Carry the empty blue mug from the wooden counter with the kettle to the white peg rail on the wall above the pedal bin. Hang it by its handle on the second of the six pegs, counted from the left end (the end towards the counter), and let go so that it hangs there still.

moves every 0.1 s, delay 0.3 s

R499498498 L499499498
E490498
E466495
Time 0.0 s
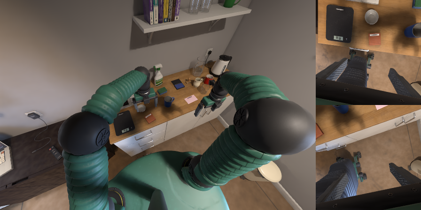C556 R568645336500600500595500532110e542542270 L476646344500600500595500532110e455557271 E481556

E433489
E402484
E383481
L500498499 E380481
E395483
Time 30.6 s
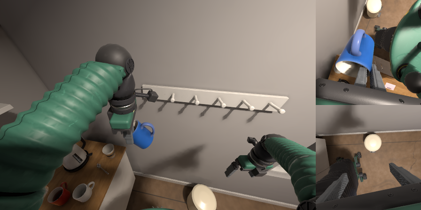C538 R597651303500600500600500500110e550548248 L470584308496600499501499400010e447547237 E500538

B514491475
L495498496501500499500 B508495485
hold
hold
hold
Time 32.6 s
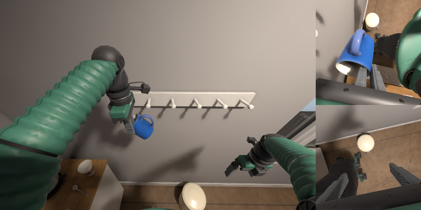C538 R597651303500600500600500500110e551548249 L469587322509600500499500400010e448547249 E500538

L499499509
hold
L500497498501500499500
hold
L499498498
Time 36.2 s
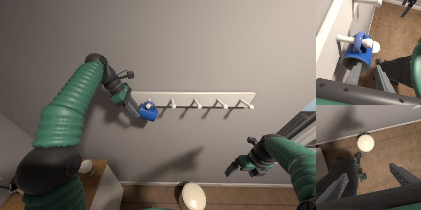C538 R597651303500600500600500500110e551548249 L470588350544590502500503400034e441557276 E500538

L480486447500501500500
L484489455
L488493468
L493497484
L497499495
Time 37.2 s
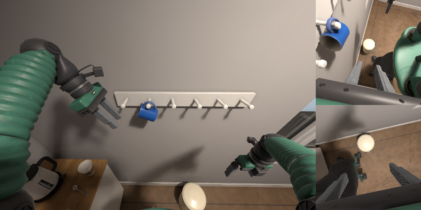C538 R597651303500600500600500500110e552548249 L456576323544590502500503400034e442548252 E500538

hold
hold
hold
hold
hold
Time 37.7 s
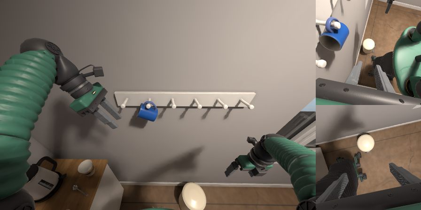C538 R597651303500600500600500500110e552548250 L456576323544590502500503400034e442548252 E500538

hold
hold
hold
hold
hold
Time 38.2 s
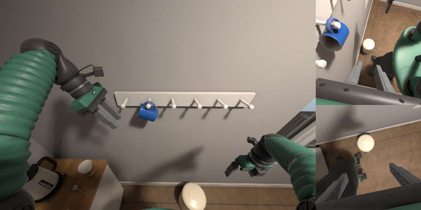C538 R597651303500600500600500500110e552548249 L456576323544590502500502400034e442548252 E500538

hold
hold
hold
hold
hold
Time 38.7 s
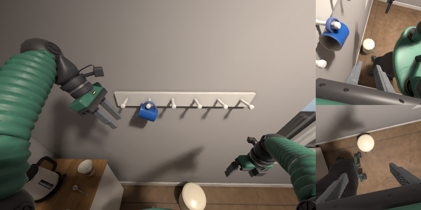C538 R597651303500600500600500500110e552548249 L456576323544590502500502400034e442548252 E500538

done
